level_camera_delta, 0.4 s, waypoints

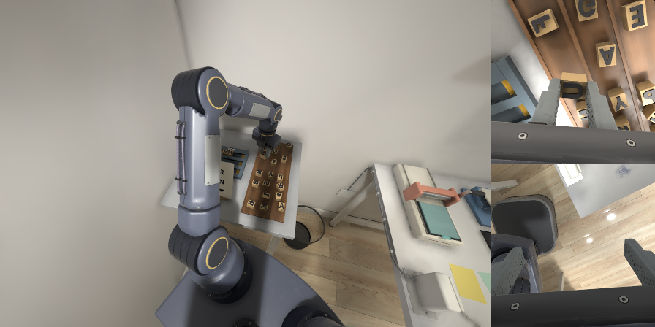R 530 249 -60, 0 100 0, 81 0 -59, 110. L 83 603 530, 0 100 0, 75 0 -66, 27. Base. Head 36 52. Camera 1483, 0 79 62, 100 0 0

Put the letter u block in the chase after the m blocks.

R500500500500500500500 L463502512500533500495 B500500500 E499500
